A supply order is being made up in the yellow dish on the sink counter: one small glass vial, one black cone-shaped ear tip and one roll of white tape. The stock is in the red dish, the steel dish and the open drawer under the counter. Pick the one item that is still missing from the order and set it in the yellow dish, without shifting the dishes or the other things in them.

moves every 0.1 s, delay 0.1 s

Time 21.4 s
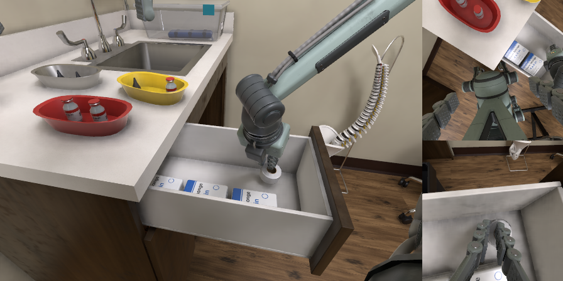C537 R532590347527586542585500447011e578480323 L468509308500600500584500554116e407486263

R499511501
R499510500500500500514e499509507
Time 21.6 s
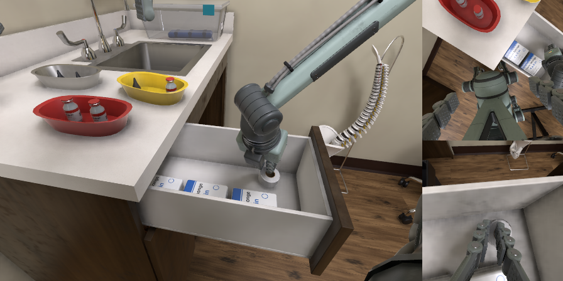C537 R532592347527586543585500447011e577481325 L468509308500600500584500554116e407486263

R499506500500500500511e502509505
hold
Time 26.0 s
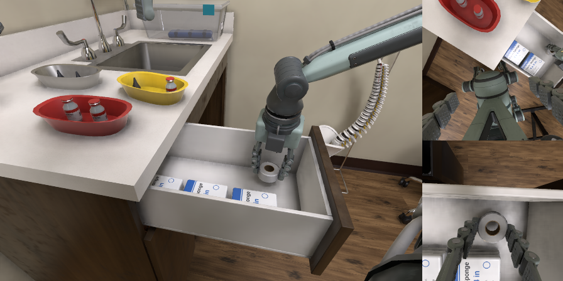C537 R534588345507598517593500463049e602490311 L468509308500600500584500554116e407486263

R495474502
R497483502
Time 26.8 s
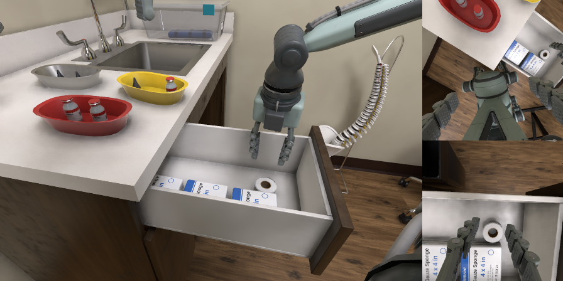C537 R532581345507598516593500463043e602487309 L468509308500600500584500554116e407486263

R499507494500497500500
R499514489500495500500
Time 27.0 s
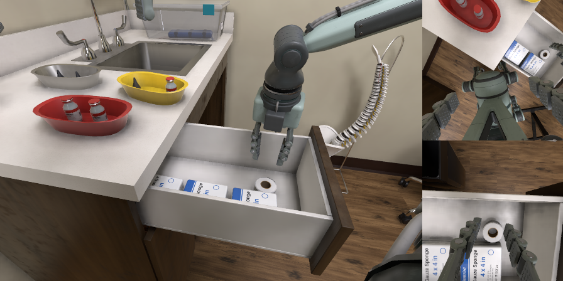C537 R532582344507598516593500464043e602487309 L468509308500600500584500554116e407486263

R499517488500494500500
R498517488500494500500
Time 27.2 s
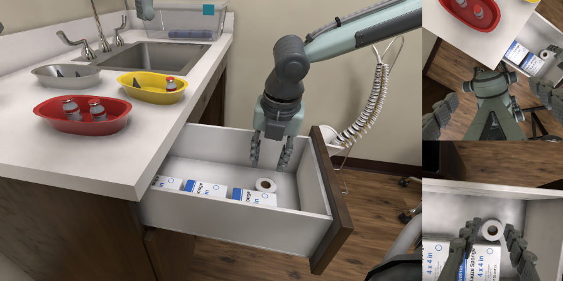C537 R532586342506598517595500469053e602489310 L468509308500600500584500554116e407486263

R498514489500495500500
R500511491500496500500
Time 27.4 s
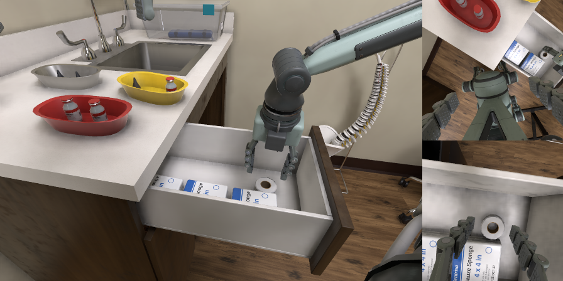C537 R531589339505598517596499472069e602490311 L468509308500600500584500554116e407486263

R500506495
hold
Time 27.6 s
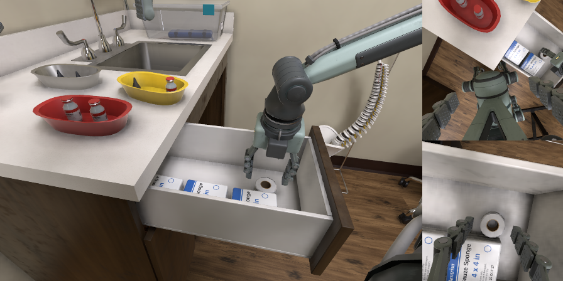C537 R531591338505598517597500474069e602490312 L468509308500600500584500554116e407486263

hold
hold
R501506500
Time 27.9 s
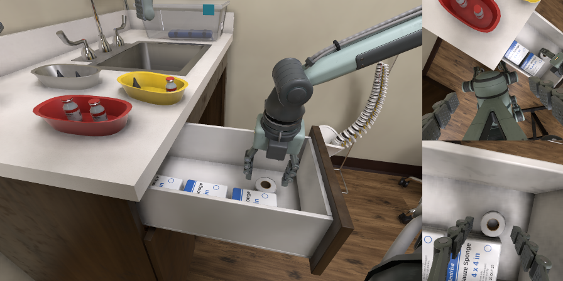C537 R531591338505598517597500474069e602490312 L468509308500600500584500554116e407486263

R501513500
R501514500
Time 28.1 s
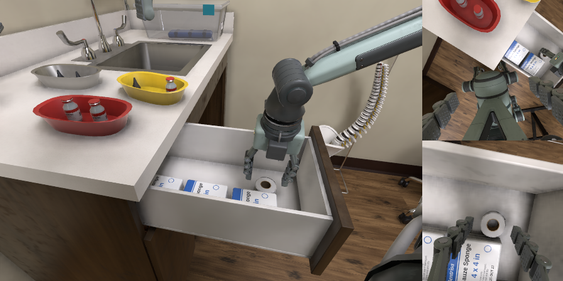C537 R532593338505598517597500474069e602492313 L468509308500600500584500554116e407486263

R500512500
R500510500
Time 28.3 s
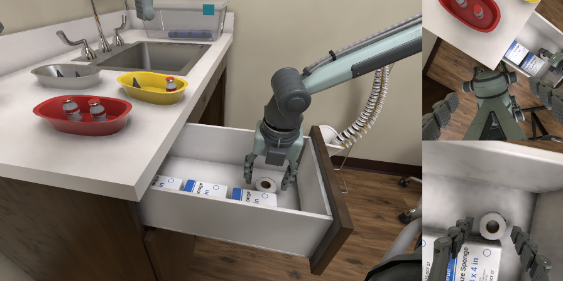C537 R532596338505598517597500474069e601493314 L468509308500600500584500554116e407486263

R500509500
R500506500
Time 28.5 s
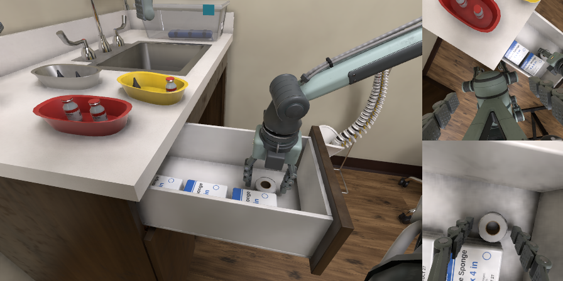C537 R532598338505598517597500474069e601494316 L468509308500600500584500554116e407486263

hold
hold
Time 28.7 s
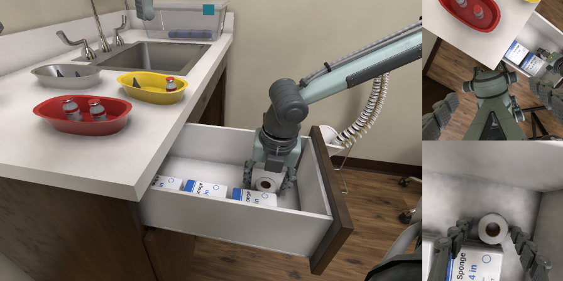C537 R532599338505598517597500474069e601494316 L468509308500600500584500554116e407486263

R500500500500500500470
hold
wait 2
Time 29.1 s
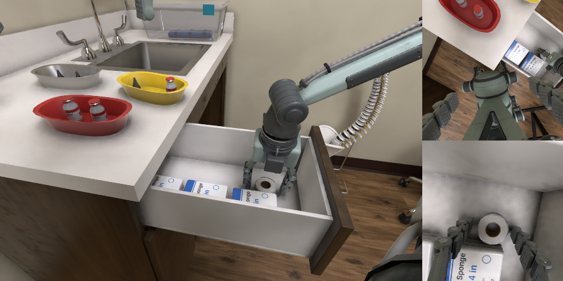C537 R532599338505598517597500474069e601494316 L468509308500600500584500554116e407486263

hold
hold
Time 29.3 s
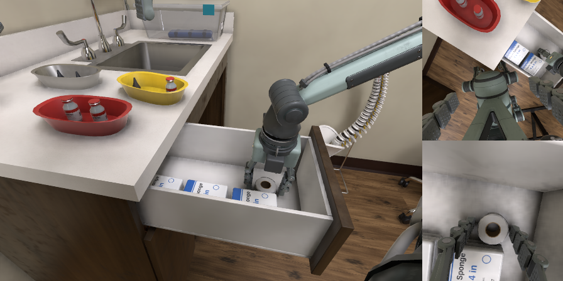C537 R532599338505598517597500474053e601494316 L468509308500600500584500554116e407486263

hold
hold
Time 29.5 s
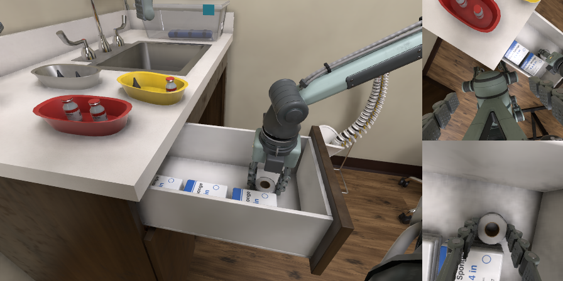C537 R532599338505598517597500474046e601494316 L468509308500600500584500554116e407486263

R500498500e499496499
R500490501e501492495
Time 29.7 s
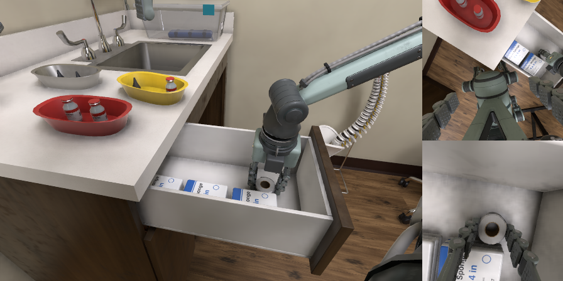C537 R532599338505598517597500474046e600494316 L468509308500600500584500554116e407486263

R499481503500500500493e503491491
R497473505500500500504e503487488
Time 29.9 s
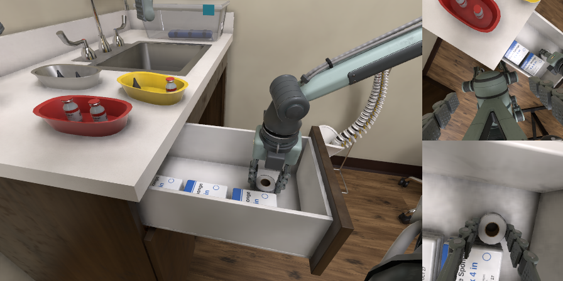C537 R532595338505598517597500474046e601492314 L468509308500600500584500554116e407486263

R496468506e501485487
R495470506
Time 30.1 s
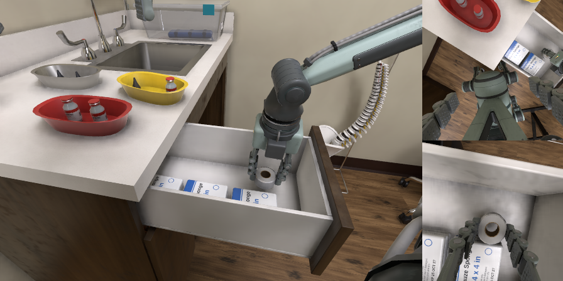C537 R531587340505598517597500474045e602488311 L468509308500600500584500554116e407486263

R494477505
R496488504
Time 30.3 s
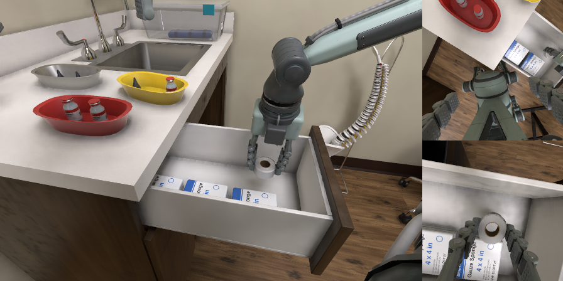C537 R529582341505598517597500474046e601486309 L468509308500600500584500554116e407486263

hold
hold
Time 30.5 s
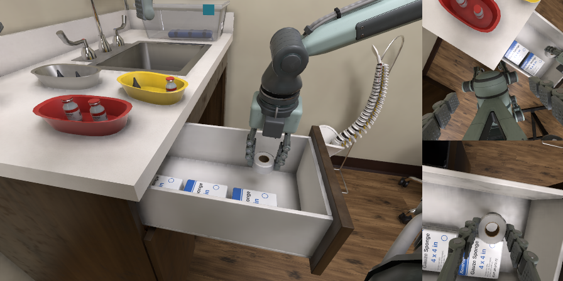C537 R529581341505598517597500474046e601486309 L468509308500600500584500554116e407486263

hold
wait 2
R489488501500498500500
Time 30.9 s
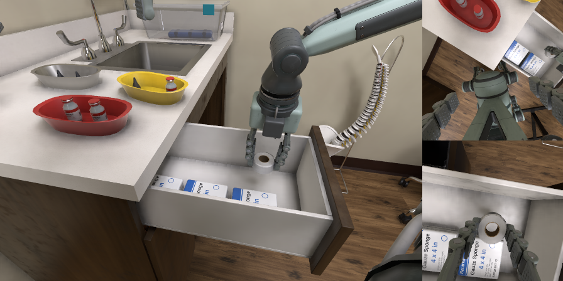C537 R529581341505598517597500474046e601486309 L468509308500600500584500554116e407486263

R477475504500496500500
R470467507500495500500
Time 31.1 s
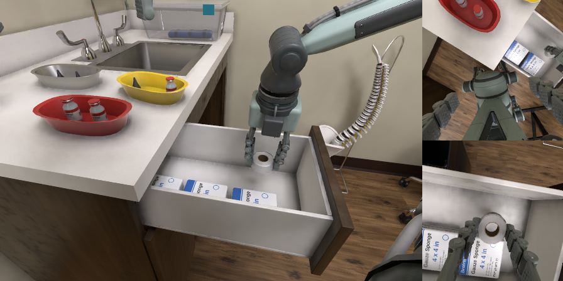C537 R526577342505598517597500476046e597483311 L468509308500600500584500554116e407486263

R466464511500494501500
R464462514499494501500
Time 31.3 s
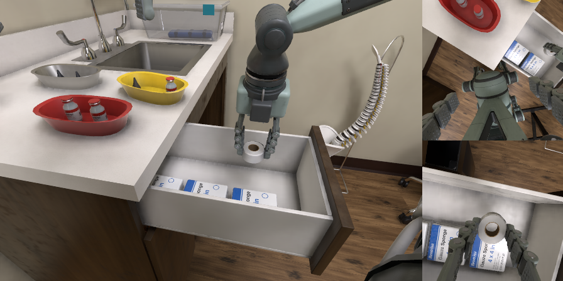C537 R519570343504598518598499480046e591478312 L468509308500600500584500554116e407486263

R463461515499494501500
R464463517500494501500
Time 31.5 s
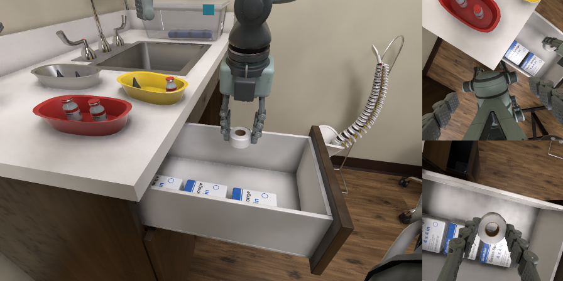C537 R511561347503599517599499484046e584473313 L468509308500600500584500554116e407486263

R467464520501494501500e476494511
R467464524501494501500e478504518
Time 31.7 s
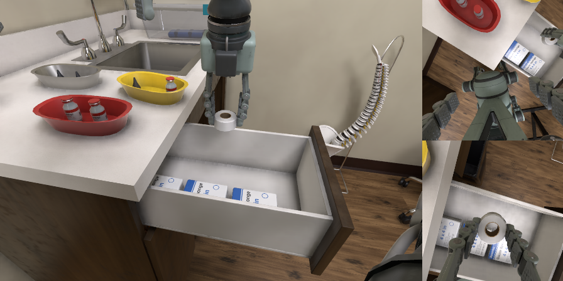C537 R503553351502599517599499489046e579471315 L468509308500600500584500554116e407485263

R466464527500494500500e474505520
R465466527500494500500e471507521
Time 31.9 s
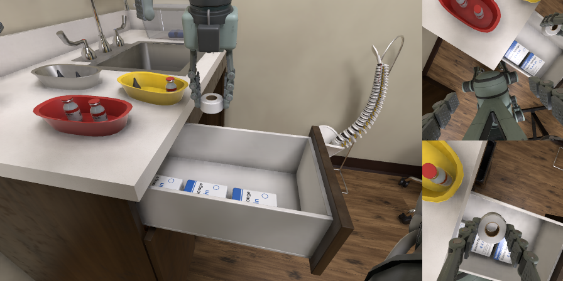C537 R496545356501599517600500494046e573472320 L468509308500600500584500554116e407486263

R465470527501494501500e471512523
R463477529501493501500e466514524
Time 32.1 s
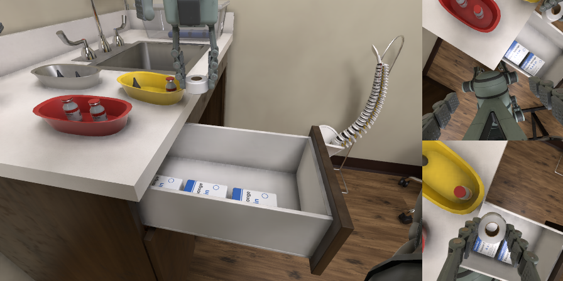C537 R488537362501599517600499498046e566474325 L468509308500600500584500554116e407486263

R460485530501493500500e459509519
R459498527501494500500e458507514
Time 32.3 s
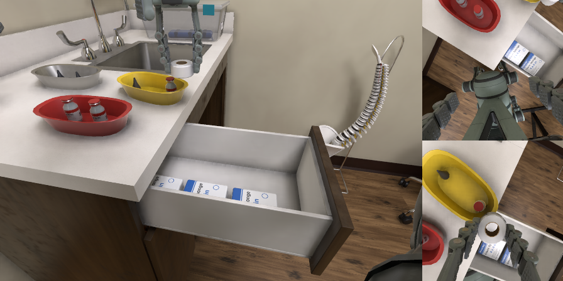C537 R479533368500599516600500504046e556477329 L468509308500600500584500554116e406486263

R462508523502494501500e464522520
R469513518502495501500e474539526
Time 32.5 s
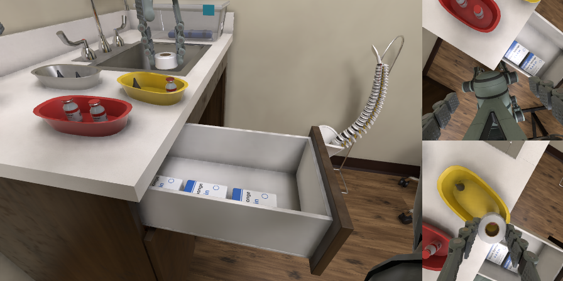C537 R470533373499599516600499508046e548481333 L468509308500600500584500554116e407486263

R478514514501497501500e481548527
R489509508e490533517
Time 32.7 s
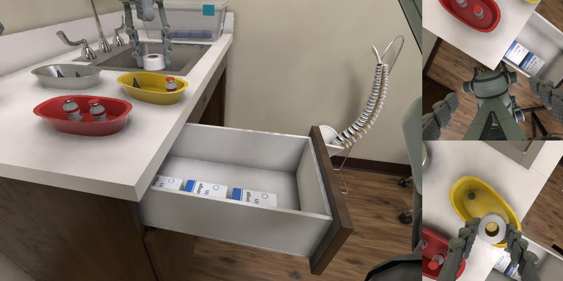C537 R464536377498599517599500512046e543491339 L468509308500600500584500554116e407486263

Re498513506
hold
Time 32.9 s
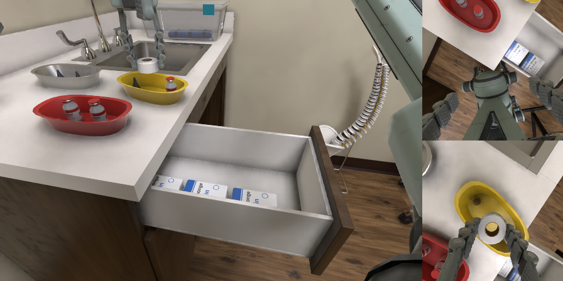C537 R462537378498599517599500513046e543494340 L468509308500600500584500554116e407486263

hold
R498511502
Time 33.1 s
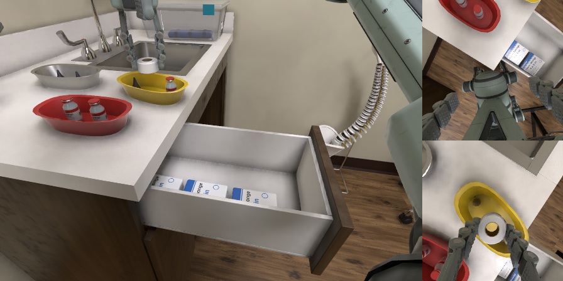C537 R462537378498598517599500512046e543494341 L468509308500600500584500554116e407486263

R497521503e499501501
R498523503
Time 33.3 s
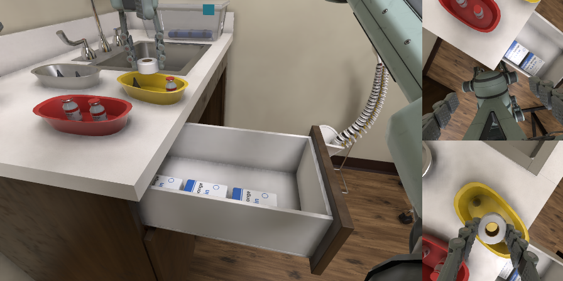C537 R462540379498598517599500512046e543495341 L468509308500600500584500554116e407485263

R499517502e501499500
R500515501e501497499
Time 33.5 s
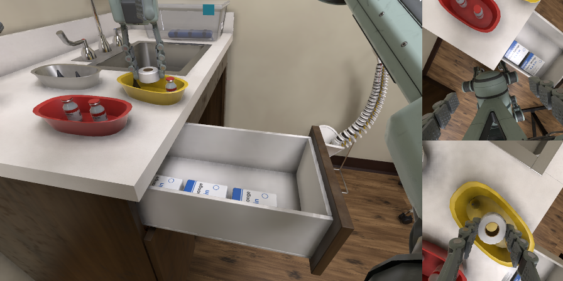C537 R462545379498598517599500512046e543495341 L468509308500600500584500554116e407486263

R500513501e500497499
R500512500
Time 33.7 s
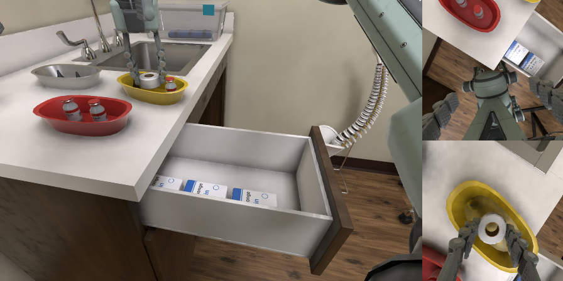C537 R461548379498598517599500512046e543494341 L468509308500600500584500554116e407486263

R499511500
hold
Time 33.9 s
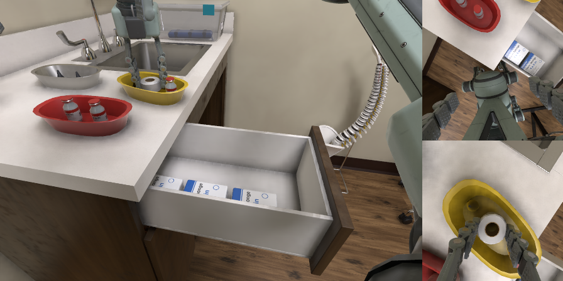C537 R461551379498598517599500512046e543495341 L468509308500600500584500554116e407486263

R500502500
hold
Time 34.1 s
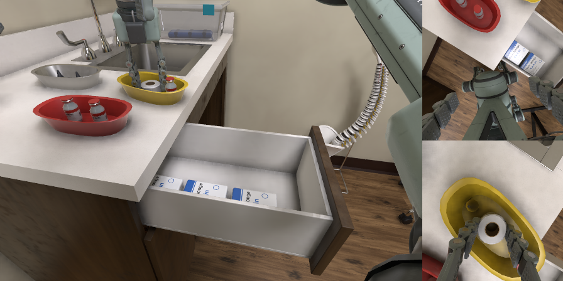C537 R461552379498598517599500512046e543495341 L468509308500600500584500554116e407486263

hold
R500500500500500500515
R500500500500500500509
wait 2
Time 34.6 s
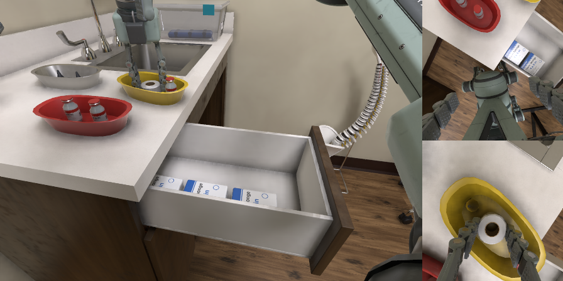C537 R461552379498598517599500512046e543495341 L468509308500600500584500554116e407486263

hold
hold
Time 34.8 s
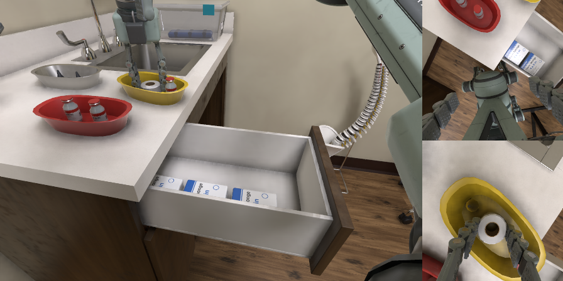C537 R461552379498598517599500512053e543495341 L468509308500600500584500554116e407486263

R500498500
R500492500
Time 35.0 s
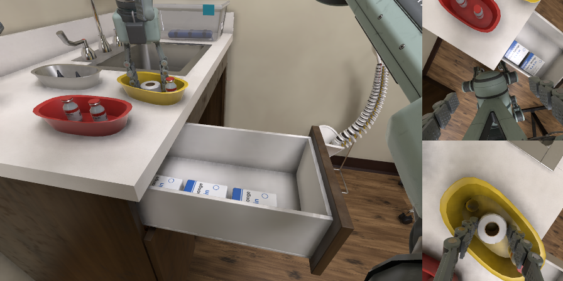C537 R461552379498598517599500512055e543495341 L468509308500600500584500554116e407486263

R501485500
R502479500e499497499
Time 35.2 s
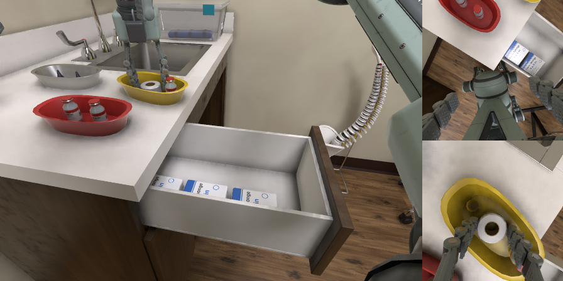C537 R461550379498598517599500512055e543494340 L468509308500600500584500554116e407486263

R504474500e498498500
R509468497e504487494
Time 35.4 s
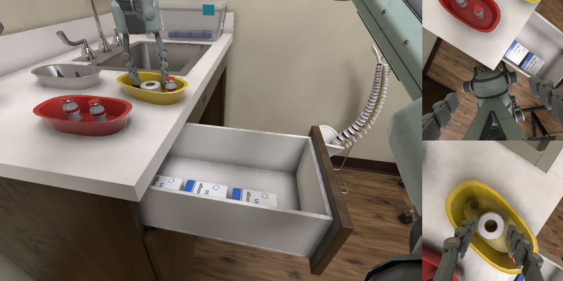C537 R462545379498598517599500513055e543493340 L468509308500600500584500554116e407486263

R514464493500500500540
R519465489500500500540
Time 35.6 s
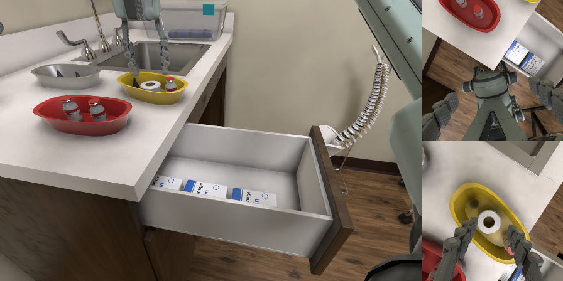C537 R464537378498598517599500512055e546489338 L468509308500600500584500554116e407486263

R523470488500500499540
R522476490500500499540
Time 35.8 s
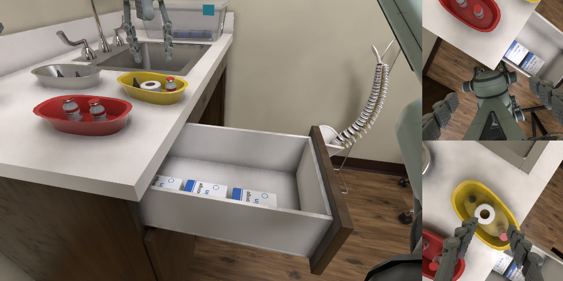C537 R469530376498598518599500512055e550486336 L468509308500600500584500554116e407486263

R516482492500500500540
R509490495500500500536
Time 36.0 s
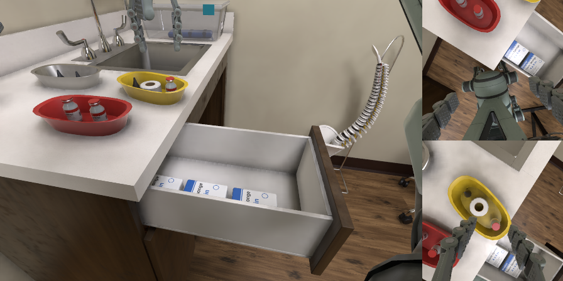C537 R473525374498598518599500513070e553485335 L468509308500600500584500554116e407486263

hold
hold
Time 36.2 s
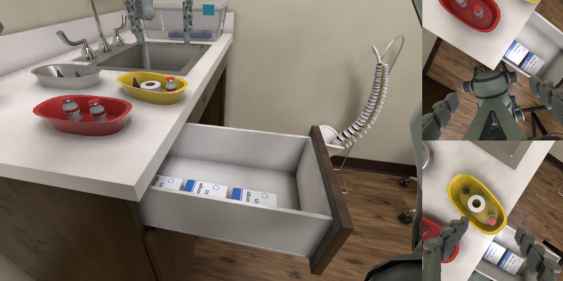C537 R475523373497598518599500513097e554484335 L468509308500600500584500554116e407486263

hold
hold
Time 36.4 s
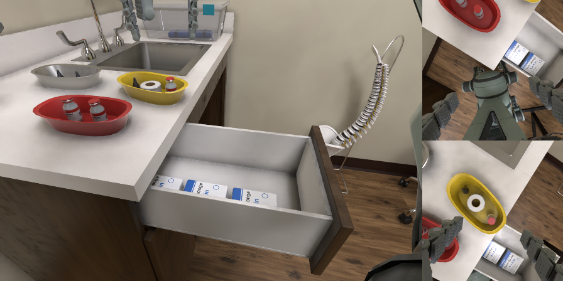C537 R475523373498598518599500513100e554484335 L468509308500600500584500554116e407486263

hold
hold
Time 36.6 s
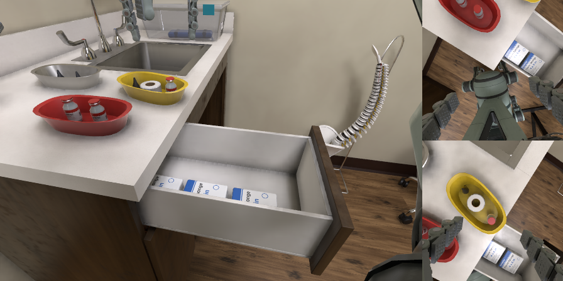C537 R475523373498598518599500513100e554484335 L468509308500600500584500554116e407486263

hold
hold
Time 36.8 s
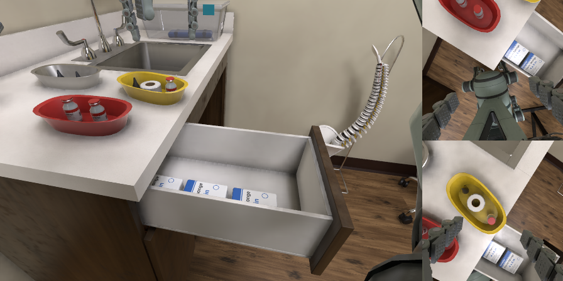C537 R475523373498598518599500513100e554484335 L468509308500600500584500554116e407486263

hold
hold
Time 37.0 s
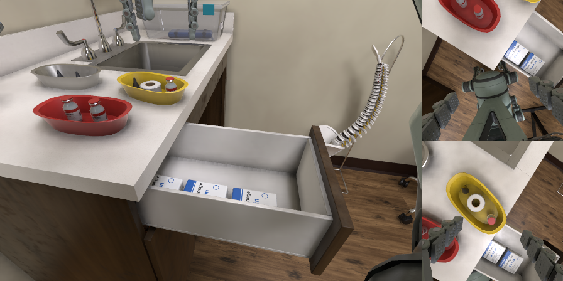C537 R475523373498598518599500512100e554484335 L468509308500600500584500554116e407486263

hold
hold
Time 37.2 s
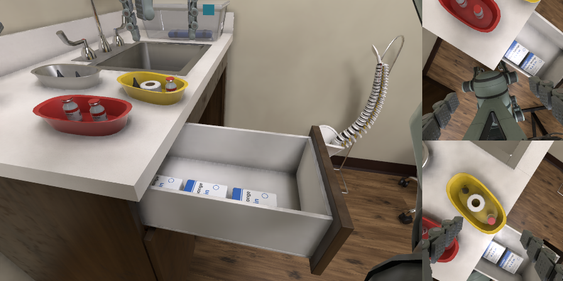C537 R475523373498598518599500512100e554484335 L468509308500600500584500554116e407486263

done
